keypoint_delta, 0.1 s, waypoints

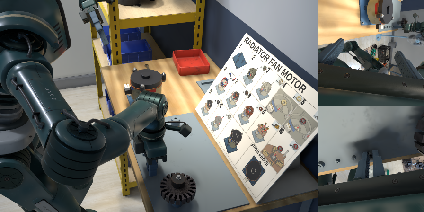R -14 683 680, 0 100 1, 27 0 -96, 9. L -202 532 1204, 40 59 -70, -5 -75 -66, 110. Base. Camera 711, 0 57 82, 100 -1 0

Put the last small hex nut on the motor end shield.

R500490501500500496498500505 B500499500
